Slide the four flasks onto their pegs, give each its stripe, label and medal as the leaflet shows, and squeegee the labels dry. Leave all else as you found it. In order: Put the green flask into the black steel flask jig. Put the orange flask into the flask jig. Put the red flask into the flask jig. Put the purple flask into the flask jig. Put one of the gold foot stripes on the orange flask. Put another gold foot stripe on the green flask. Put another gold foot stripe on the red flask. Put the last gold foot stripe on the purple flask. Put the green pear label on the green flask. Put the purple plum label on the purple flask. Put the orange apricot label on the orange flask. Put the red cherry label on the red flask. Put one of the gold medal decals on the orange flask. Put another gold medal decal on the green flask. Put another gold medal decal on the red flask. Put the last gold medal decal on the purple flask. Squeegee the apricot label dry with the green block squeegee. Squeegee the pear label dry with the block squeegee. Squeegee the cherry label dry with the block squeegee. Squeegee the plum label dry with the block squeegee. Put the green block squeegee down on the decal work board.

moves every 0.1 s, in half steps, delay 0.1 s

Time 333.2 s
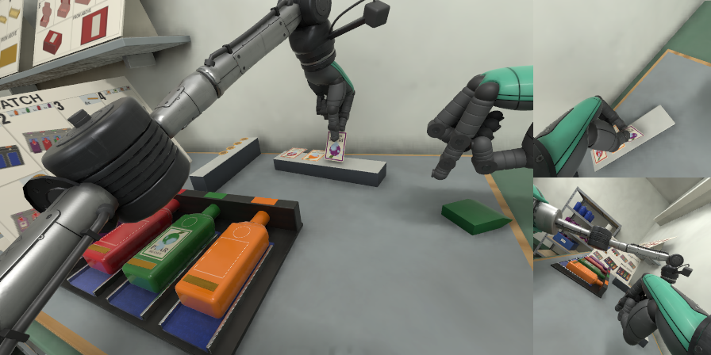C526 R543537311448582526427442536000t521544580i518547624m506544575r490540567l478539560e612520214 L529541370485597481439476424000t515460624i517449626m506456567r490458559l479460554e463518307 E529507

L496486496
L498490496
hold
L500500500
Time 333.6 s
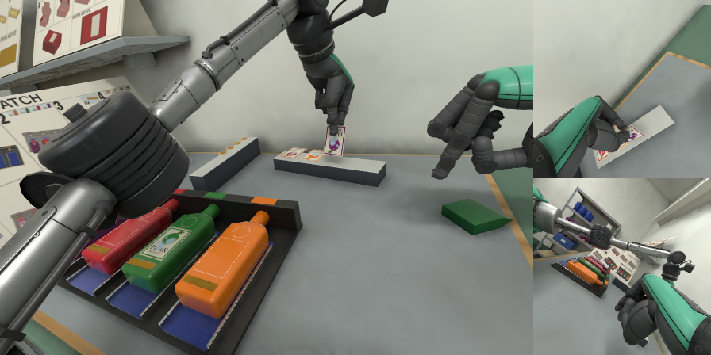C526 R543537311448582526427442536000t521544580i518547624m506544575r490540567l478539560e612520214 L528539369485597481439476424000t515460624i517449626m506456567r490458559l479460554e464517306 E529507

hold
hold
hold
L494496496502506500500
L490492494502514500500
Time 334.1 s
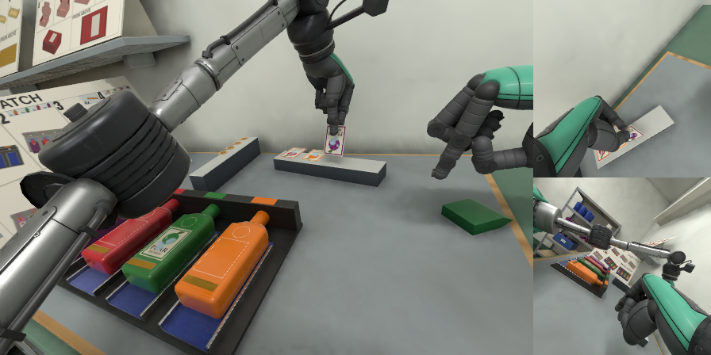C526 R543537311448582526427442536000t521544580i518547624m506544575r490540567l478539560e612520214 L528539369485597482439476425000t515460624i517449626m506456567r490458559l479460554e464517306 E529507

L486490491504522502500
L485488487504526502500
L481484483504530504500
L479484483504532504500
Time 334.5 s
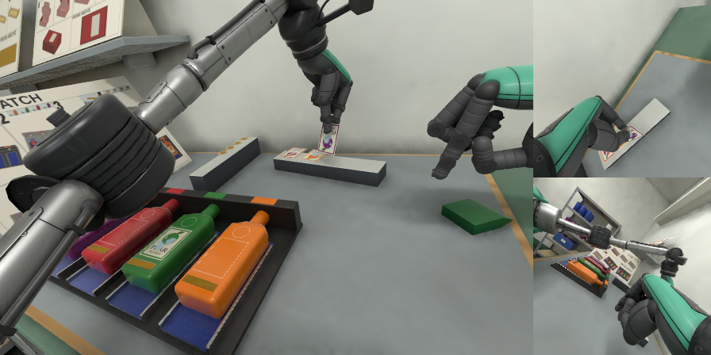C526 R543537311448582526427442536000t521544580i518547624m506544575r490540567l478539560e612520214 L525537368481597488427477435000t515460624i517449626m506456567r490458559l479460554e459517307 E529507

L479484483506534504500
L477486483506536506500
L477490483508536508500
L479492483508534508500
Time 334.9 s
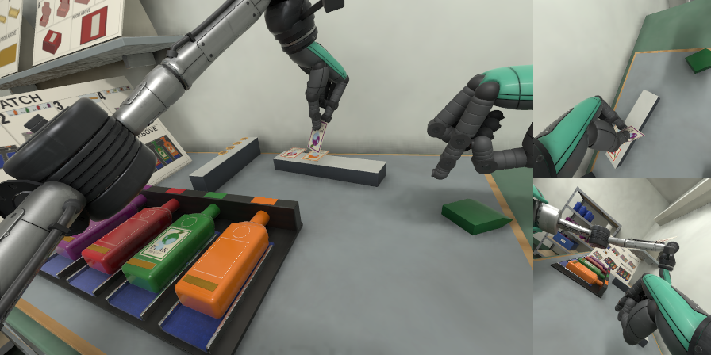C526 R543537311448582526427442536000t521544580i518547624m506544575r490540567l478539560e612520214 L520533365475597498414477455000t515460624i517449626m506456567r490458559l479460554e454517308 E529507

L479494481508534508500e472496501
L479494481508534510500
L477496481507532512500
L479494481507532512500
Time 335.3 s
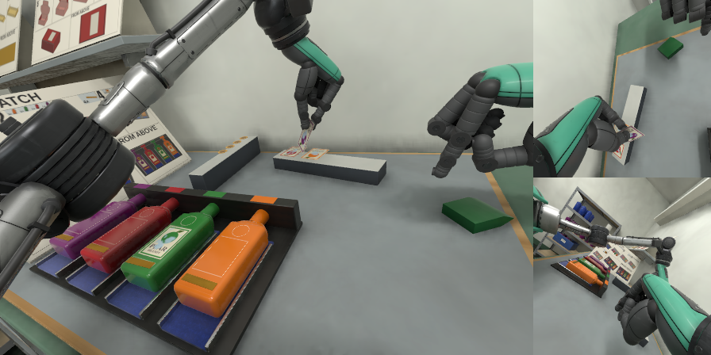C526 R543536311448582526427442536000t521544580i518547624m506544575r490540567l478539560e612520214 L515532361469594512407473477000t515460624i517449626m506456567r490458559l479460554e447517308 E529507

L479496481507532512500
L479498483507532512500
L479500483507532512500
L479500483509532512500
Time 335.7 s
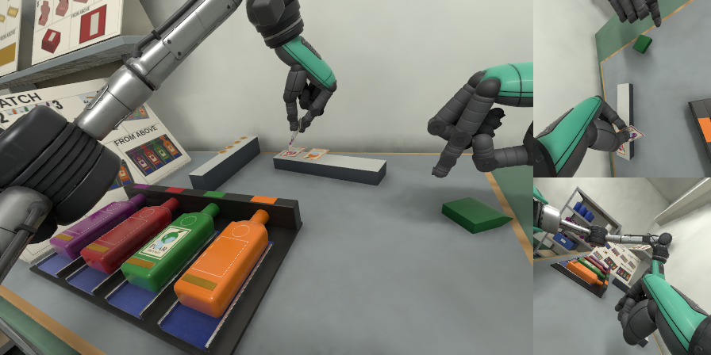C526 R543536311448582526427442536000t521544580i518547624m506544575r490540567l478539560e612520214 L510531358465590526406465498000t515460624i517449626m506456567r490458559l479460554e443517308 E529507

L477500483509532514500
L475502483507532516500
L477502483507532514500e476498495
L477502483507532514500
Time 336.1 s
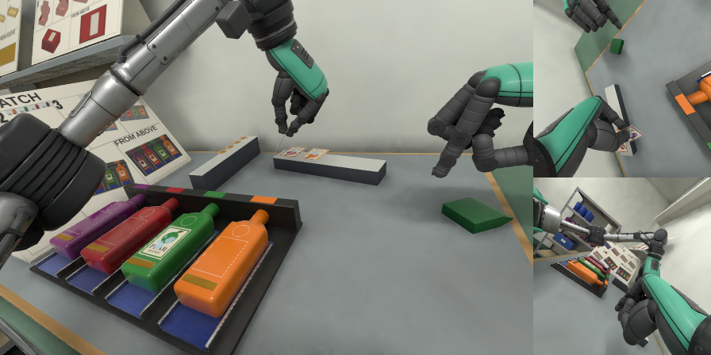C526 R543536311448582526427442536000t521544580i518547624m506544575r490540567l478539560e612520214 L505532355465584542413455518000t515460624i517449626m506456567r490458559l479460554e438518308 E529507

L475500481507532514500
L475504481507532516500
L477502483507532516500
R498498500 L477502483507530514500
